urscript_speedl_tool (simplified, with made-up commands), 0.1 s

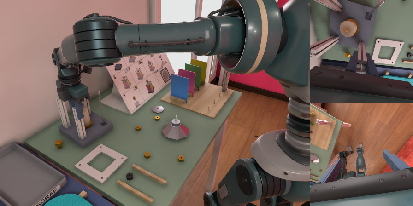R 580 231 910, 0 100 0, 99 0 15, 110. L -267 488 665, 0 100 0, 78 0 -63, 20. Base. Camera 614, 0 55 83, 100 0 0

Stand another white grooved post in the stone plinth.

right: speedl(in_tool([0.000, 0.000, 0.000, 0.00, 0.00, 0.00]), a=5)
right: rq_move(0)
left: speedl(in_tool([0.000, 0.000, 0.004, 0.00, 0.00, 0.00]), a=5)
left: rq_move(234)
set_base([0.000, 0.000, 0.00])
